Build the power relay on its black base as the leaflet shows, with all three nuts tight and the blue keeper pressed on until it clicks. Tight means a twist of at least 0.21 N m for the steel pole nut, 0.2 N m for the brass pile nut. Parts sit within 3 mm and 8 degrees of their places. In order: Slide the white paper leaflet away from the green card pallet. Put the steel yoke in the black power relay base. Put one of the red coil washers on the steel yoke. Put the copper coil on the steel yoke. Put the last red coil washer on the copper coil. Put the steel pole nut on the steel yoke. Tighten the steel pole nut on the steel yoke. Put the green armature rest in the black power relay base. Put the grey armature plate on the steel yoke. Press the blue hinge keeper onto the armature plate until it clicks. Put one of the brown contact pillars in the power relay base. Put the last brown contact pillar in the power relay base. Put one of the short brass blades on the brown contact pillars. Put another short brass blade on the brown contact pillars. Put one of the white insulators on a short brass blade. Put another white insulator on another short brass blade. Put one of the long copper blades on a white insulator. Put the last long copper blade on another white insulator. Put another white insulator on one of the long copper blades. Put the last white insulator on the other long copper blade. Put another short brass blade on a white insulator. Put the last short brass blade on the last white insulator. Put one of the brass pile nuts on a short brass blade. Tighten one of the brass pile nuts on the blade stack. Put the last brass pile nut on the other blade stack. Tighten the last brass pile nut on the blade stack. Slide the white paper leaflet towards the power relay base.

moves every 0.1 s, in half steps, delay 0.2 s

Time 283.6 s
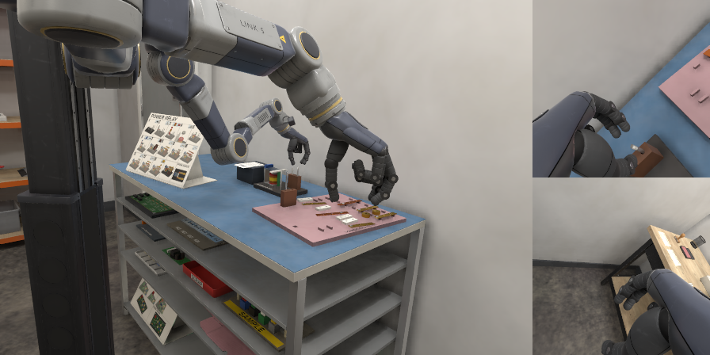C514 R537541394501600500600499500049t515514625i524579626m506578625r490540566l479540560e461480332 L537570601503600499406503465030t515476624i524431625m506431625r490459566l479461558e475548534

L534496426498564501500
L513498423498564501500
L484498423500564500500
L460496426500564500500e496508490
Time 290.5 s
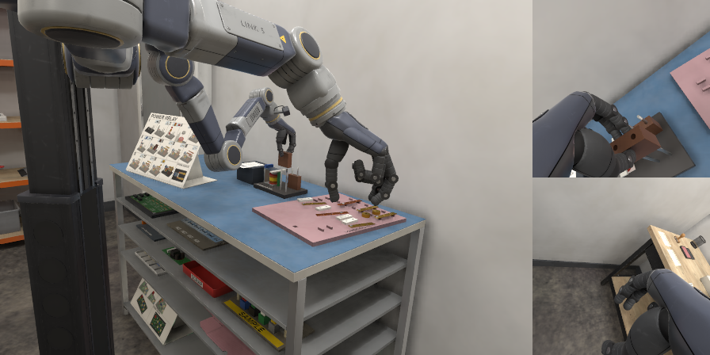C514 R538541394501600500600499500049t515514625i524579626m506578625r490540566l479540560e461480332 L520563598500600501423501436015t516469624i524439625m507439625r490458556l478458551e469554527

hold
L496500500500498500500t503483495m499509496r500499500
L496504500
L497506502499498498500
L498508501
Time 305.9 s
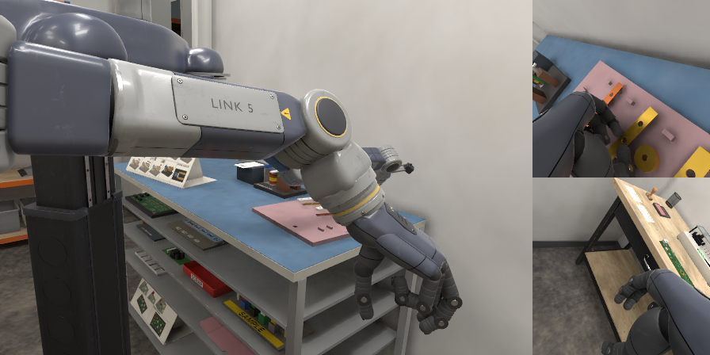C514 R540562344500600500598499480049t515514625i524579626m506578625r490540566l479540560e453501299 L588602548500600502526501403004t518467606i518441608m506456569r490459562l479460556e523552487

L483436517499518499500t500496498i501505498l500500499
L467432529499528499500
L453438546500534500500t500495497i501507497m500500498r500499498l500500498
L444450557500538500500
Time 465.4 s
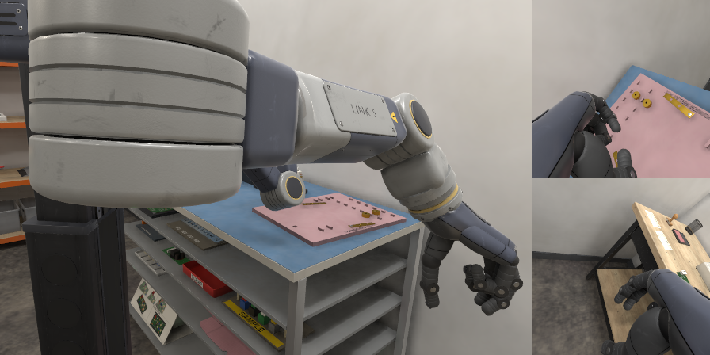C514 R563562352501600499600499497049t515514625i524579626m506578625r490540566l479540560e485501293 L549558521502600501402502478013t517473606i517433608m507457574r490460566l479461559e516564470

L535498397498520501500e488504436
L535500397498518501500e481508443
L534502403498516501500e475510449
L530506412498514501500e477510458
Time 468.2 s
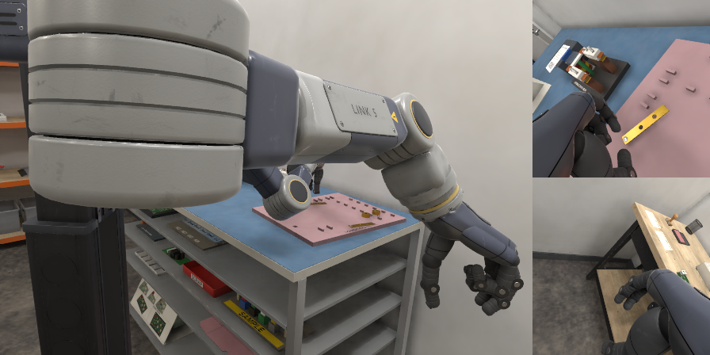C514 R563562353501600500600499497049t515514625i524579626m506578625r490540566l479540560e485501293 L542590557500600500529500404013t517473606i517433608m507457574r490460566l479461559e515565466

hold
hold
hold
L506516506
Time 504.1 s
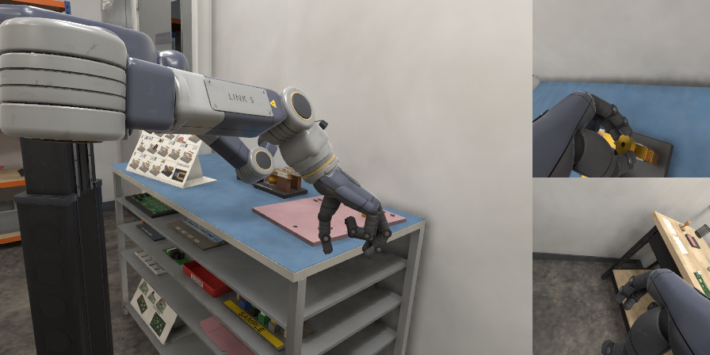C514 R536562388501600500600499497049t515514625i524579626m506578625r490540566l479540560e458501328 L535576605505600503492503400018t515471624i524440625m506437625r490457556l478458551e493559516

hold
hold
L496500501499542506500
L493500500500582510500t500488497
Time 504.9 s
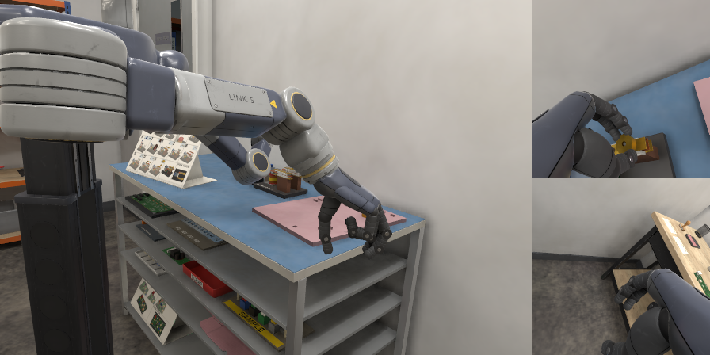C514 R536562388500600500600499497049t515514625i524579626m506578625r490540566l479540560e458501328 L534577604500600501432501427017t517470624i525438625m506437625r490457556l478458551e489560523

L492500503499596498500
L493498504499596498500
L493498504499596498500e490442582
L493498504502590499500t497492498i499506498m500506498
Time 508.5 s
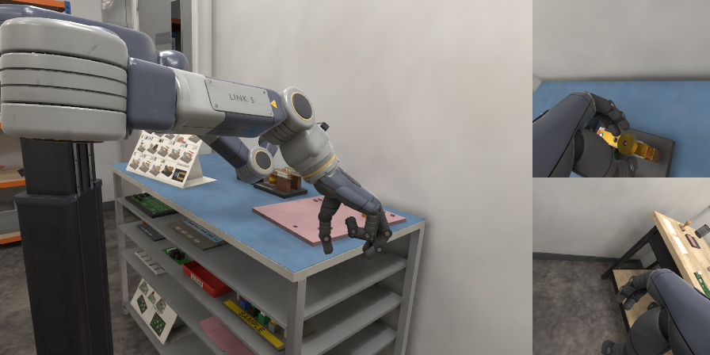C514 R536562388501600500600499497049t515514625i524579626m506578625r490540566l479540560e458501329 L534577605500600502491502400034t515478624i524428625m506429625r490460565l478460558e492558517

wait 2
L498500501
L498500501
L497500499
hold
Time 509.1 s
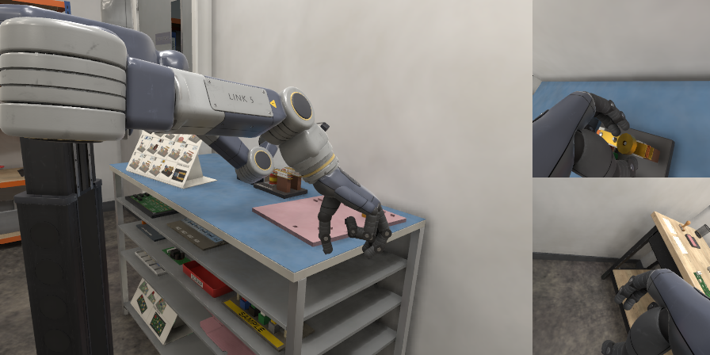C514 R536562388501600500600499497049t515514625i524579626m506578625r490540566l479540560e458501329 L534577605500600502491502400034t515478624i524428625m506429625r490459566l479461560e492558517

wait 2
L499498498500504500500t500495500i500504500m500505500
L500498500500508500500
L498500501500516500500i500504500m500505500
L496500501500530500500t500496500i500504500m500505500
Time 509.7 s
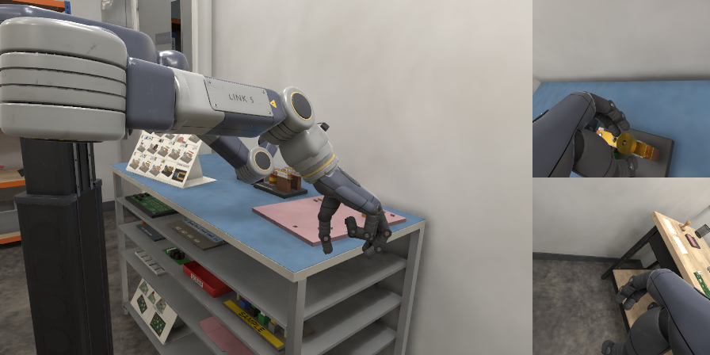C514 R536562388501600500600499497049t515514625i524579626m506578625r490540566l479540560e458501329 L534577604500600502488502401028t515475624i524431625m506432625r490459566l479461560e492559517

L497500499500560500500t500496500i500504500
L496500501497588499500t500501500i499500500m500501500
L494498502497604499500t501487496i499505498m500506497r500500499l500500499
L496498501499610498500t503472489i498513496m500513494r500500497l500500497
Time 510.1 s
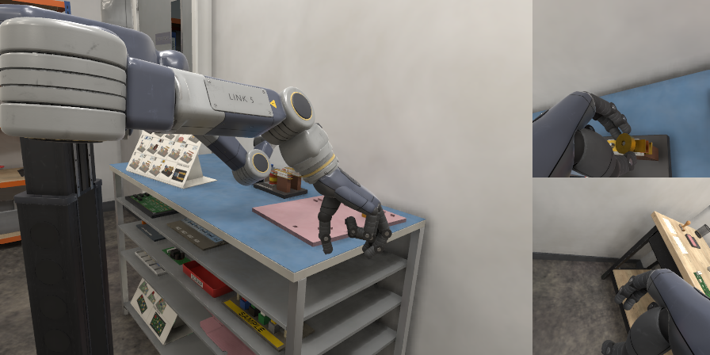C514 R536562388501600500600499497049t515514625i524579626m506578625r490540566l479540560e458501329 L534577604500600501447501415022t515472625i524435625m506435626r490459566l479461560e489561520

L498498501501612497500t504463482i498519493m499518491l501500497e493470572
L498498501501610497500t504464483i498520493r500500497
L498498501499608498500t504464482i497521492m499518492r500500497l501499497
L498496501499604498500t504467484i497519493m500515493
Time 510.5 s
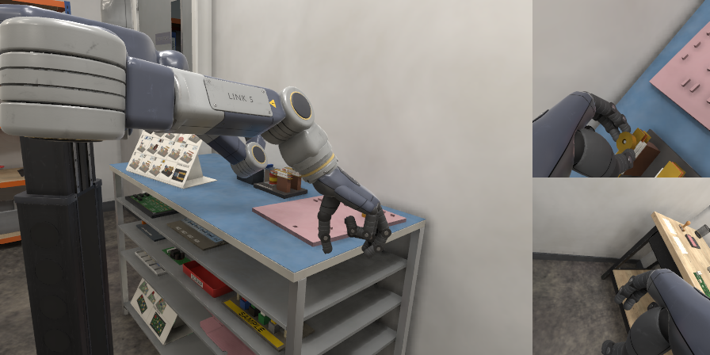C514 R535562388501600500600499497049t515514625i524579626m506578625r490540566l479540560e458501329 L534578605501600501401501483016t516468623i524435625m505438624r490460563l479461557e487555536

L497496499501570497500t503470487i496516494m500513494r500500497
Lt502475490i497514495m500511495r500500497l500500498
L496496498500504500500t500479493i497512497m501509497l500500498
Lt500483494i498511497m501507497r500499497l500500498
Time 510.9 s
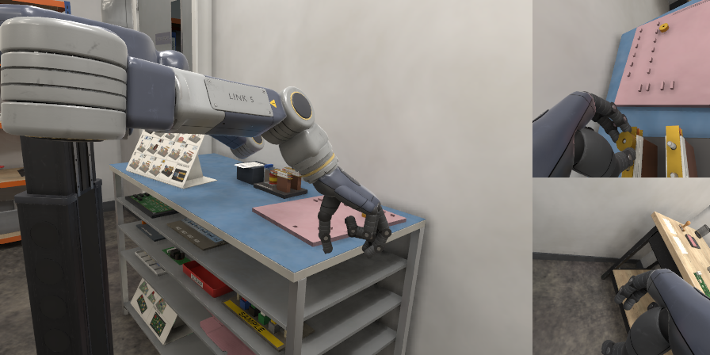C514 R536562388501600499600499497049t515514625i524579626m506578625r490540566l479540560e458501329 L534577605502600499406502534016t517468623i524435625m505439624r490460559l479460554e485546549

Lt499485495i498510497m501506497l500499498
Lt499488497i499508498m501505498
L498498497500494500500t500495499i499503499m500502499r500500501l500500501
L499498498500486500500t501500500i500499500m500500501r500501501
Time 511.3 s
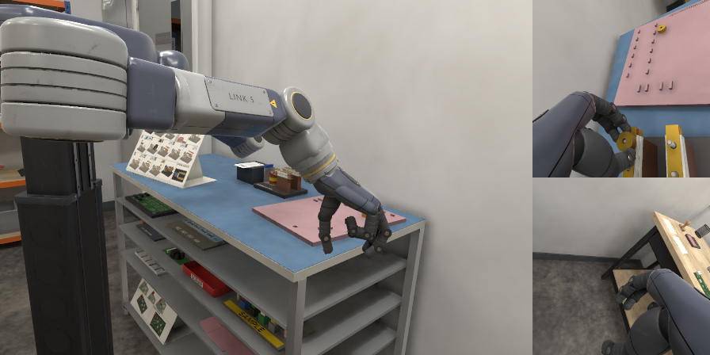C514 R536562388501600499600499497049t515514625i524579626m506578625r490540566l479540560e458501328 L534577605502600499406502534017t516468624i524434625m505437625r490459557l479459552e484545549

L498498497500456500500t501501500i500498500m500499500
L498500497500418500500t500502500i500497500m500497500e519554424
L499500496501396502500t500503500i500496500m500496500
L499498496501388502500t500507500i500495500m500493500r500500502l500500502
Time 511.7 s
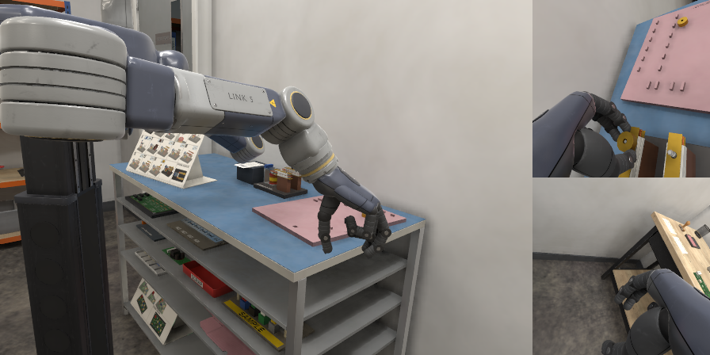C514 R535562388501600499600499497049t515514625i524579626m506578625r490540566l479540560e458501329 L534577605502600500400502500022t516471624i524432625m505435625r491460558l479460553e487552540

L499498496500386500500t499508500i500498500
L499498498502388499500t499505500m501496500r499499505
L500498500501390502500m501499500r500500504l500500502e520502441
L500498500501392502500r500501503
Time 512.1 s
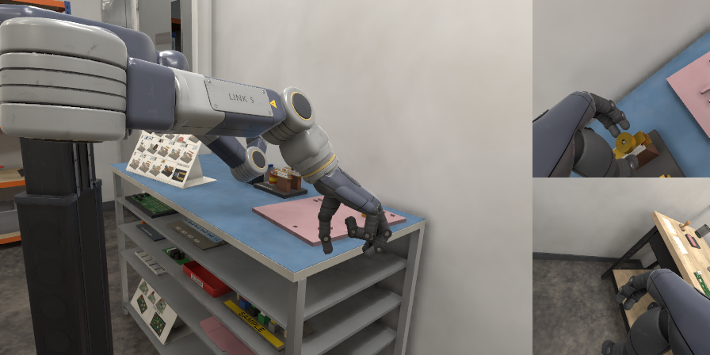C514 R536562388501600500600499497049t515514625i524579626m506578625r490540566l479540560e458501329 L534577604501600501435501424035t515478624i524428626m506429625r490460561l478460555e488561522

L502498499503410501500r500501503l500500502
L500496500504452502500r500500502
Ll500500502
Lr500499501
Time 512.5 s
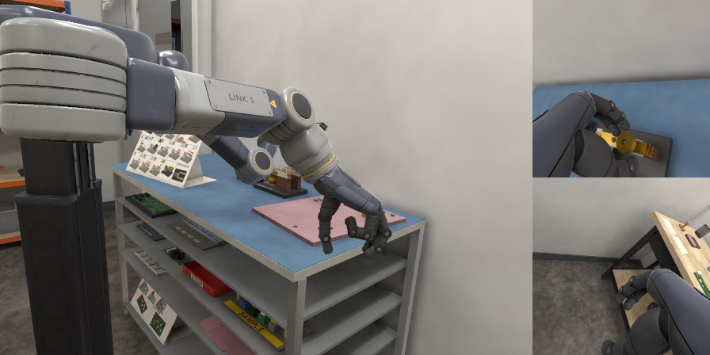C514 R536562388501600500600499497049t515514625i524579626m506578625r490540566l479540560e458501329 L534577604500600502491502400035t515478624i524429625m506429625r490460565l478460557e493558517

Lr500500501
L500500500500502500500t500496500i499506500m500505500l501501502
L500500500499506498500
L499500498497512499500t500496500i500506500m500505500
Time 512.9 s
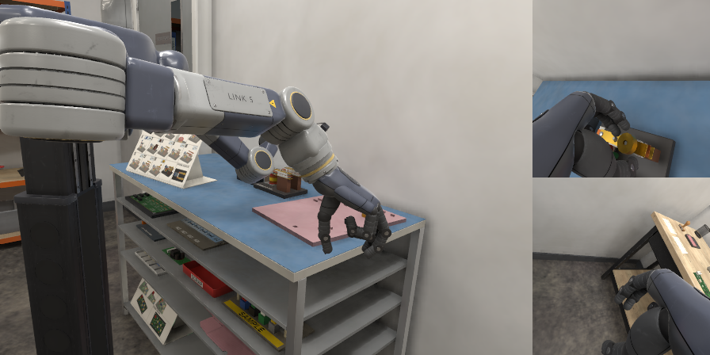C514 R535562388501600500600499497049t515514625i524579626m506578625r490540566l479540560e458501329 L534577604500600502491502400033t515478624i524430626m506429625r490460566l478460559e493558517

L497500499498518501500t500496500i500505500m500505500
L497500499500536500500i500503500
L497500499500570500500t500497500i500501500
L497498499500596500500i500503499
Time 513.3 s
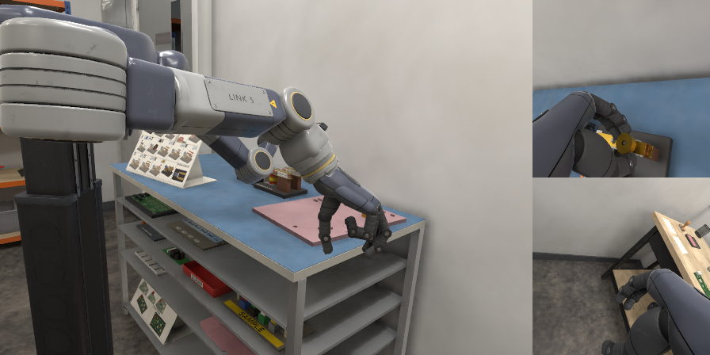C514 R536562388501600500600499497049t515514625i524579626m506578625r490540566l479540560e458501329 L534577604500600502475501403022t515473624i524435626m506435626r490460566l479461560e492559517

L497498499499606498500t501486496i499510497m500508497r500499498l500500498
L496498501499610498500t502474491i498515495m499514494r500500497
L497498502499612498500t502471488i497516494m499515493l501500497
L497498502499610498500t502473490i497515495r500500497l501500497e492450585
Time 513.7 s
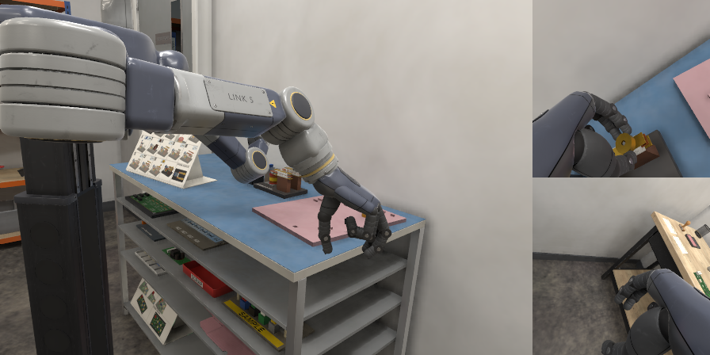C514 R536562388501600500600499497049t515514625i524579626m506578625r490540566l479540560e458501328 L534578604500600501414501449019t516471624i524437625m506437625r490460565l479461558e488559528

L497498502501608497500t501475491i498513496m500513495r500500497
L497498502501596497500t500478492i498512496m500511495r500500497l500500498
L497498502500556500500t499481493i498510497m500509496r500500497l500500498
L497498502500518500500t499485496i498508498m500508497l500500498
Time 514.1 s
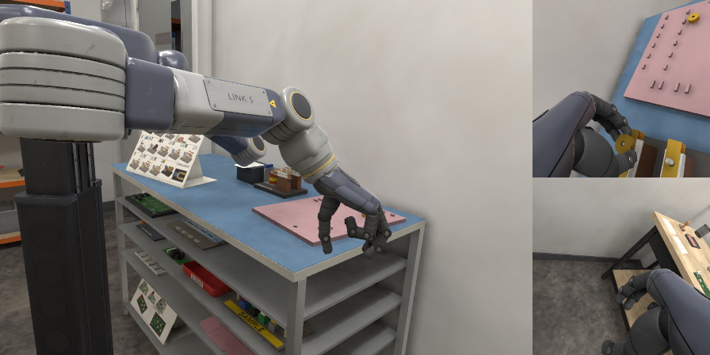C514 R535562388501600500600499497049t515514625i524579626m506578625r490540566l479540560e458501328 L534578604502600500405502531017t517470624i524438625m506437625r491460561l479461555e486547546

Lt498488497i499506499m500506498r500500497l500499498
Lt498490497i499506498m500505498r500499497l500499498
Lt498494499i499504499m500504499r500499499l500500499
L497498502498494501500t500498499i500501499m500501499r500500501l500501501
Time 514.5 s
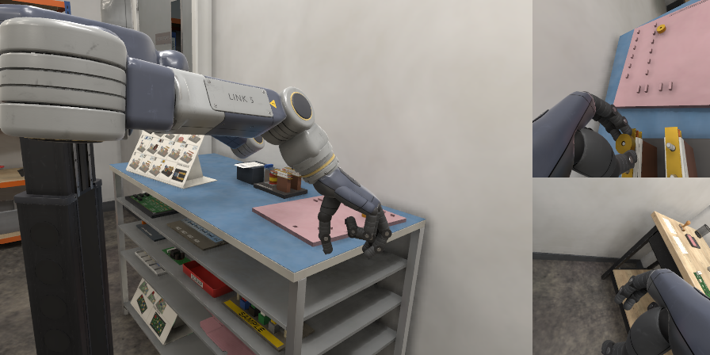C514 R536562388501600500600499497049t515514625i524579626m506578625r490540566l479540560e458501329 L534577604502600500406502534018t517471624i524438626m506437626r491460558l479460553e485546549

L498498501498478501500t500501500i500499500m500499500
L497500499500440500500t500502500i500498500m500498500
L496498498501406502500t500503500i499497500m500497500
L498498497501390502500t500504500i499495500m500496500r500500501e518554406
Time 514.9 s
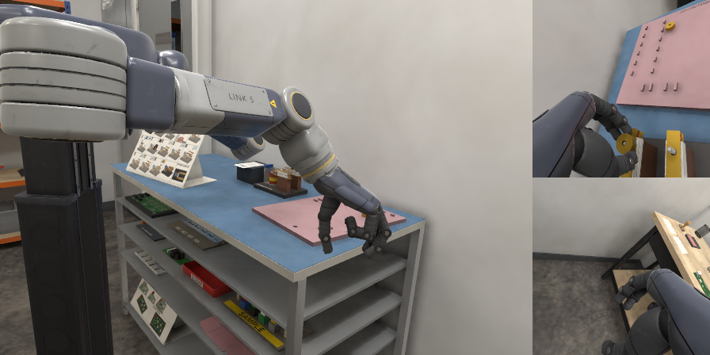C514 R536562388501600499600499497049t515514625i524579626m506578625r490540566l479540560e458501329 L534578605502600500401502512022t517472624i524436626m507435626r491460559l479461554e486550543

L498498497500384500500t499505500i499492499m500494499r500500502l500500503
L499498496500386500500i500494500
L502498499501390502500t499502500i500497500m500497500r500500502l500500503
L502500499501392502500r499500502l500500503
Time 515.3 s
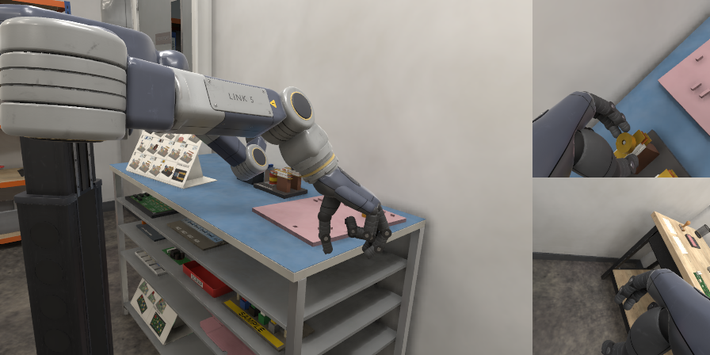C514 R536562388501600500600499497049t515514625i524579626m506578625r490540566l479540560e458501329 L534577604501600500426501433033t516477624i523428625m507429625r491460561l478461556e489560524

L502498499501394502500i500501500
L502496499501426502500r500500502
L500498500501470502500r500500502l501500501
Lr500500502
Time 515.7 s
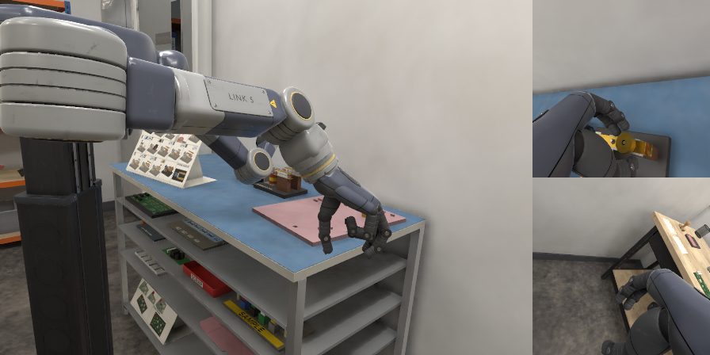C514 R536562388501600500600499497049t515514625i524579626m506578625r490540566l479540560e458501329 L534577604501600502489502401035t516478624i523428626m507428626r490460563l478461559e493558517

Lr500500502
L497498499t499499500i500502500m500502500r500500502
L497498499500504500500t499496500i500506500m500506500
L500498500500508500500
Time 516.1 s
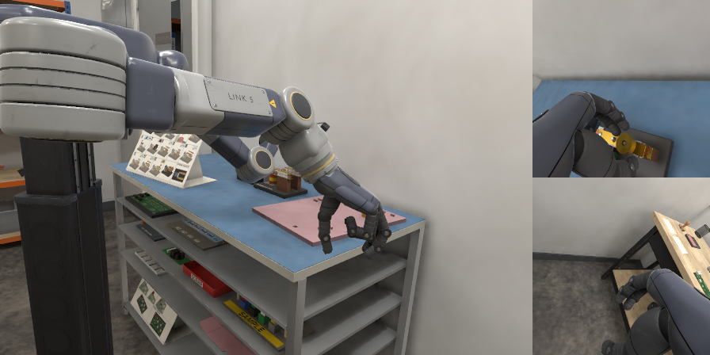C514 R535562388501600500600499497049t515514625i524579626m506578625r490540566l479540560e458501328 L534577604500600502492502400034t515478624i523429626m507429626r490460565l479461559e493558517

L498500501500514500500t500496500i500506500m500506500
L497500499500522500500t500496500i500504500m500504500
L497500499500550500500t500496500
L497500499500582500500t500496500m500501499
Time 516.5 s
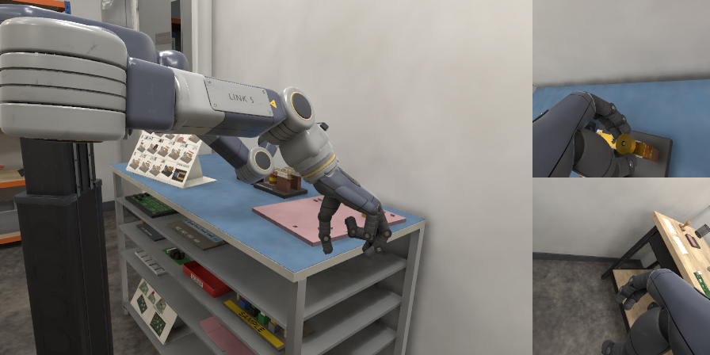C514 R536562388501600500600499497049t515514625i524579626m506578625r490540566l479540560e458501329 L534577604500600502481502402023t515473624i523435626m507435626r490460566l479461559e492559517

L496500501500602500500t501494498i500505498m500505498r500500499
L496500501499608498500t501483495i499510497m499510496r500500497l500500498
L496498501499610498500t502476491i498515495m499513495e494472569
L496498501499612498500r500500497l501500497
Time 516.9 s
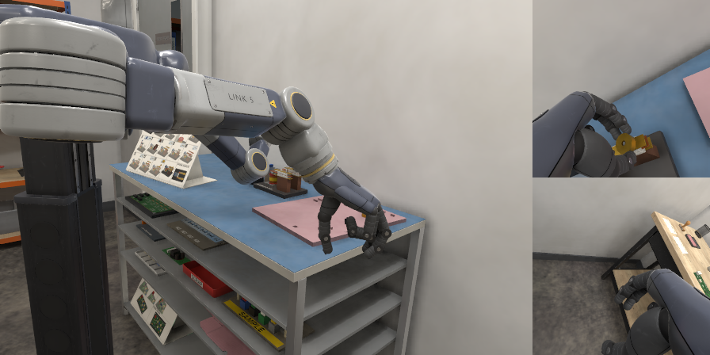C514 R535562388501600500600499497049t515514625i524579626m506578625r490540566l479540560e458501328 L534578604501600501421501438019t516471624i524436625m506436625r490460565l479461559e488560525

L497496502499610498500r500500497
L497496502499608498500t501479493r500500497l501499497
L496496501499582498500t500482494i498511497m500509497r500500497
L496496501499538498500t499484495i498510497m500507497r500500497l500500498
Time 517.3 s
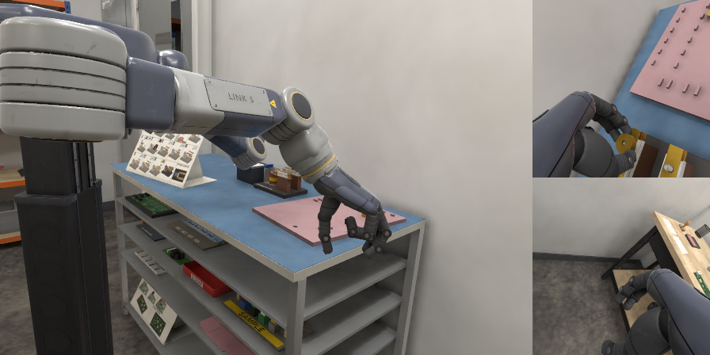C514 R535562388501600500600499497049t515514625i524579626m506578625r490540566l479540560e458501328 L534578605501600500402501518017t517470624i524438625m506438625r490460561l479461556e486549544

Lt499487496i498509498m500506498r500499497l500500498
Lt498490497i498508498m501505498l500500498
Lt498492498i498507498
L496496501500498500500t499496499i499504499m500503499
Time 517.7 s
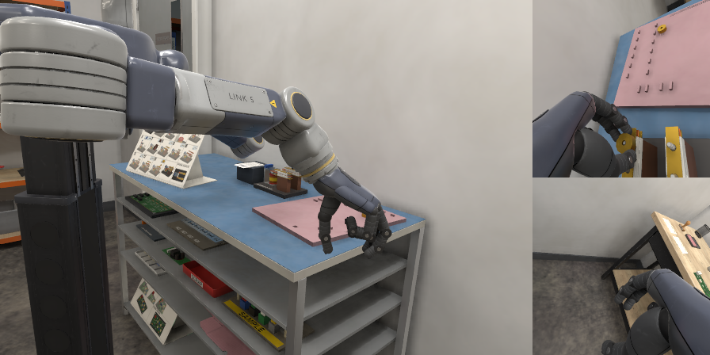C514 R536562388501600500600499497049t515514625i524579626m506578625r490540566l479540560e458501328 L534577605502600499406502534018t516470624i524437626m506437625r491460558l479460553e485545549

L496498501500492500500t501500500i500500499m499501500r500501501l500500501
L497498499500466500500t501501500i500499500m499499500
L497498499501428502500t501502500i500498500m500498500e518546434
L498500497501402502500t500503500i500497500m500496500
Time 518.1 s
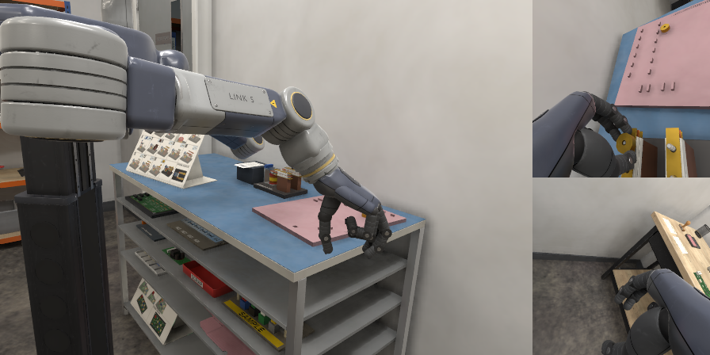C514 R535562388501600499600499497049t515514625i524579626m506578625r490540566l479540560e458501328 L534577605502600500401502515021t516472624i525435626m505436626r491460559l479460553e485548546

L499500496500390500500t500507500i500493499m500493500r500500502l500500502
L499500496500386500500t499505500i499494499r500500503l501501502
L501498497500386500500m501496499r500500503l501502503
L501498497500388500500i499499500m501499500l501501503e520506436
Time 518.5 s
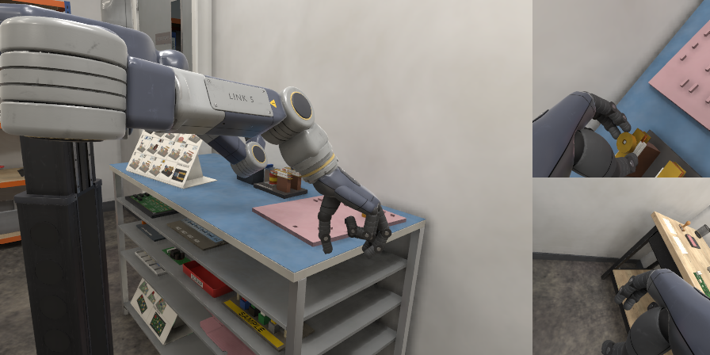C514 R536562388501600499600499497049t515514625i524579626m506578625r490540566l479540560e458501329 L534578604501600501416502445032t516477624i524429625m505430626r491460560l479460555e488559527

L502498499501392502500t499500500r500500502l500500502
L502498499501402502500r500500502
L502496499501440502500l500500502
L500498500501480502500r499500502
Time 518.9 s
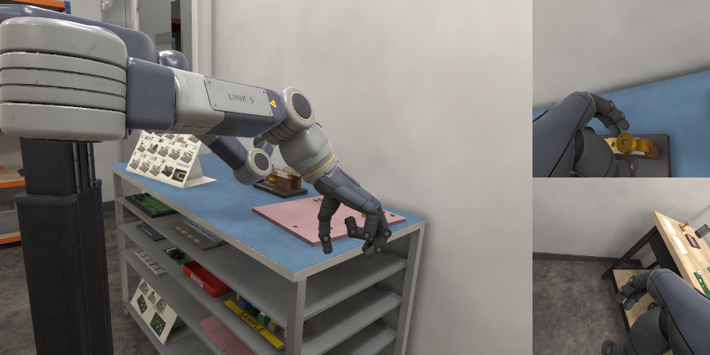C514 R536562388501600500600499497049t515514625i524579626m506578625r490540566l479540560e458501329 L534577604501600502488502401034t515478624i523428625m506429626r491461563l479461557e492559517

hold
Ll500499501
Lt500496500i500504500m500505500r500499501
L499500498500504500500i500505500m500506500r500499501
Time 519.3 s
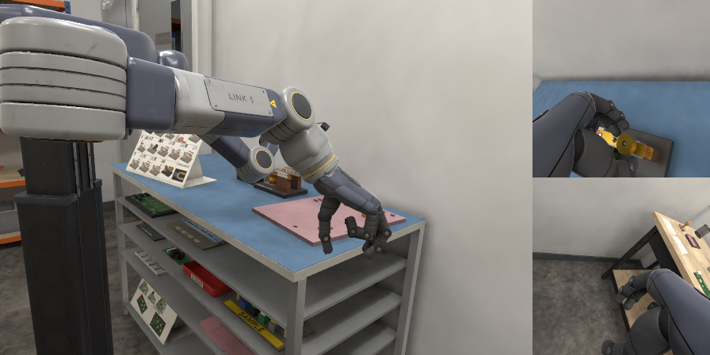C514 R535562388501600500600499497049t515514625i524579626m506578625r490540566l479540560e458501329 L534577604500600502491502400034t515478624i523428625m506429626r490461565l479461559e493558517

L499500498500508500500t500496500
L497500499500516500500t500496500i500505500m500505499
L497498499500530500500i500505500m500501499
L497498499498560501500t500497500
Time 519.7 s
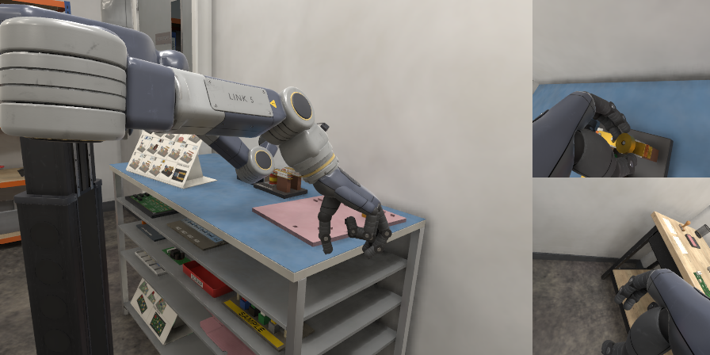C514 R536562388501600500600499497049t515514625i524579626m506578625r490540566l479540560e458501329 L534577604500600502482502402023t515473624i523434625m506435626r490460566l479461560e492558517

L497500499498590501500t500494499i500503499m500504499
L496500501500604500500t502479493i499510497m499512496r500500498l500500498
L496498501499608498500t504466485i498516494m499519492r500500497
L497498502499610498500t503467485i497516494l501500497
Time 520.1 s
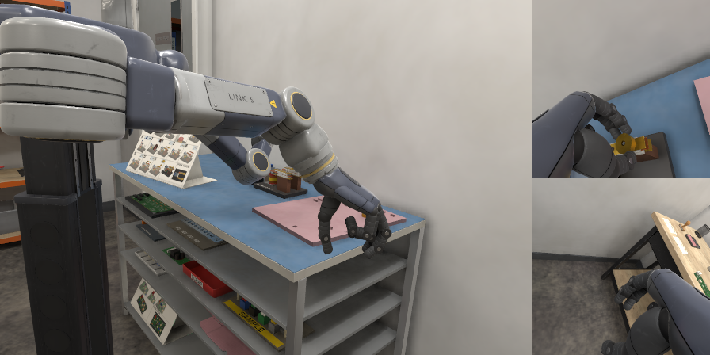C514 R536562388501600500600499497049t515514625i524579626m506578625r490540566l479540560e458501328 L534577604500600501431501428019t516470624i524436625m506436625r490460565l479461559e489560522

L498498504499612498500t501469486i497516494r500500497
L498496504499610498500t500472488i498514495m500515493r500500497l501499497e491440590
L498496504499604498500t498476491i499512496m500513495
L497496502499570498500t497481493i499509497m500511496r500500497l500500498
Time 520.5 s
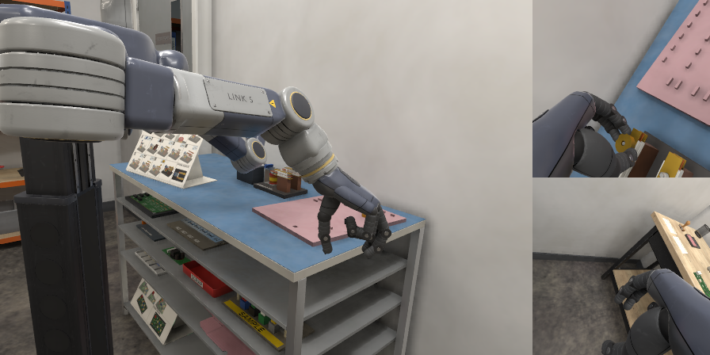C514 R535562388501600500600499497049t515514625i524579626m506578625r490540566l479540560e458501328 L534577604500600500400500504016t518469624i523438625m506437625r490460562l479460556e487551541

L497496502499526498500t496485495i499506498m500508497r500499497l500500498
Lt496489497i499505499m500507498l500500498
Lt495492498i499504499m500506498r500499498l500499498
Lt497493498i499503499m500505498
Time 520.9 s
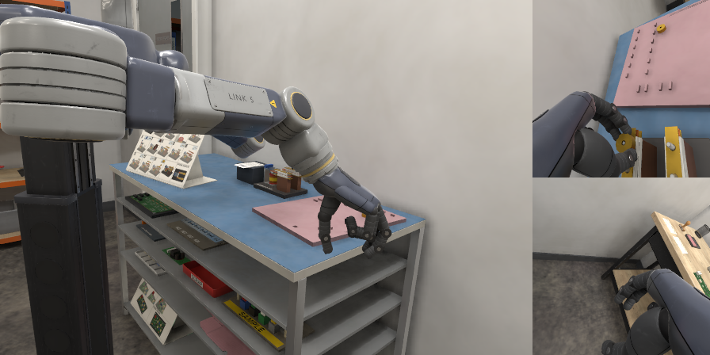C514 R536562388501600500600499497049t515514625i524579626m506578625r490540566l479540560e458501329 L534577604501600500406501534018t517470624i524437625m507436625r490459558l479460553e485545549

L498498501500494500500t499496499i500501499m500502499
L498498501500486500500t501500500i500499500m500500499r500500501l500501501
L497500499500454500500t501501500i500498500m500498500
L499500498500414500500t501502500i500497500m500497500
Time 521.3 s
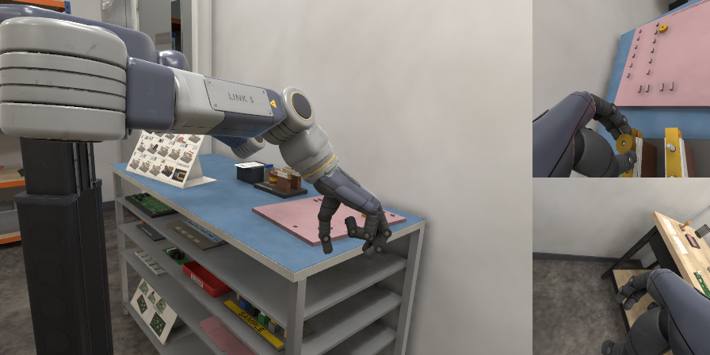C514 R536562388501600500600499497049t515514625i524579626m506578625r490540566l479540560e458501329 L534577605502600500405502530020t517471624i524437625m507435626r490459557l478459552e486546547

L498500497498392501500t500504500i500496500m500496500
L498498497499386503500t499506500i500494500m500494500r500500502l501500502e517546407
L498498497501386502500m500496500r500500504l501501503
L501498497501388502500l501502503
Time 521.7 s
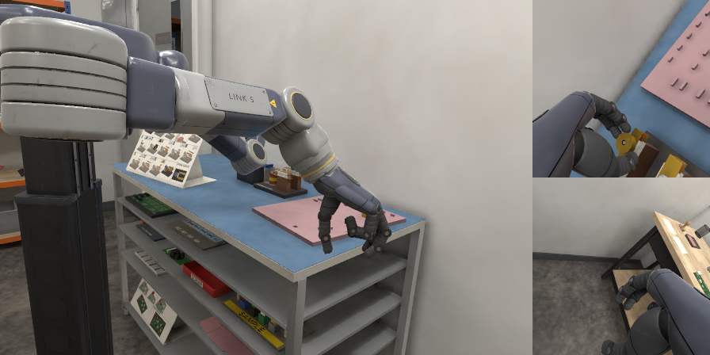C514 R536562388501600499600499497049t515514625i524579626m506578625r490540566l479540560e458501329 L534578604501600500410501456029t517475624i524432625m507431626r490459559l478460554e488558530

L502498499500390500500t499501500i499499500r500500504l500501503
L502498499501392502500
L500498500503414501500t499500500
L500496500503456501500r500500502l500500501
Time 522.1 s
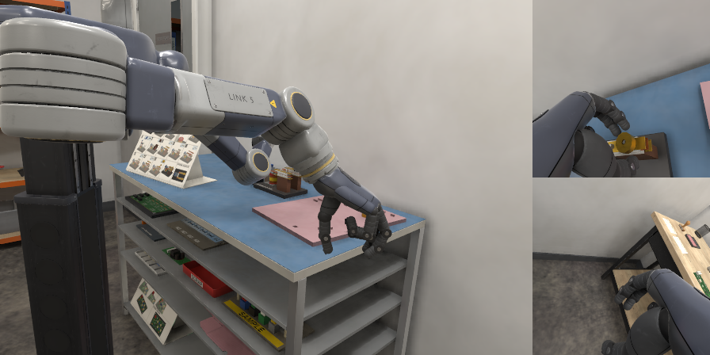C514 R536562388501600500600499497049t515514625i524579626m506578625r490540566l479540560e458501329 L534577604501600501473501404034t516478624i524429625m507429626r490459564l479462558e492559517

Ll500500501
hold
Ll500499501
L497500499498502501500t500495500i500504500m499506500
